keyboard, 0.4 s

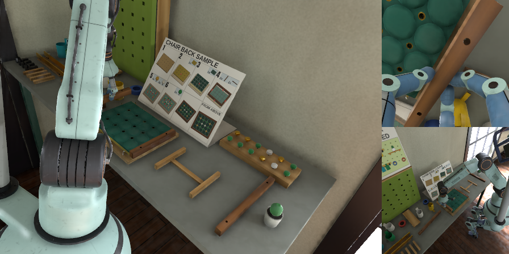R -262 587 966, 3 100 -3, -72 5 69, 16, tips 0 -23 147, 11 8 145, -9 8 145. Base. Camera 678, 7 59 81, 99 -12 0

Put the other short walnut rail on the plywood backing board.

> a4 f18 w2 q1 x14 thumb 0 1 0 index 1 -1 0 middle -1 -1 0
